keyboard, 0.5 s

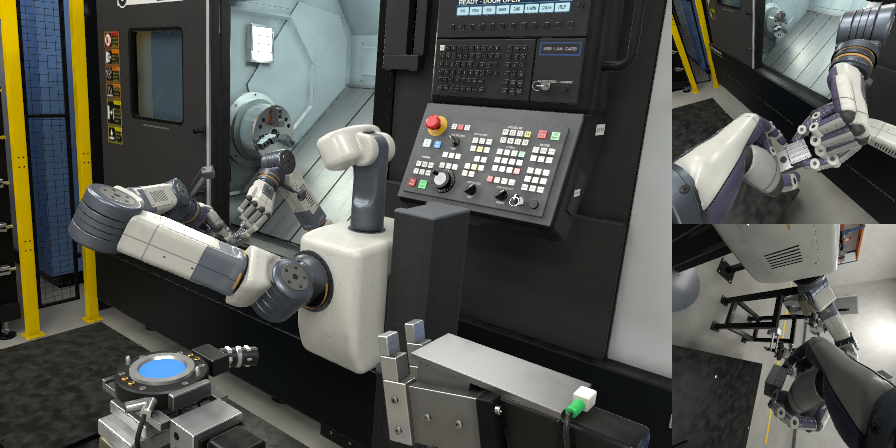R -219 388 1467, -61 77 -18, 31 2 -95, 15, tips 18 27 124, 16 69 125, 6 45 62, -10 43 56, -22 42 50. L -247 397 1456, 69 68 23, 31 1 -95, 30, tips 15 -15 124, 15 -78 125, 6 -44 75, -10 -40 66, -21 -39 60. Camera 830, 1 24 97, 100 -5 0

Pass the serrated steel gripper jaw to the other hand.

R> x15 L> d5 f5 w2 x1
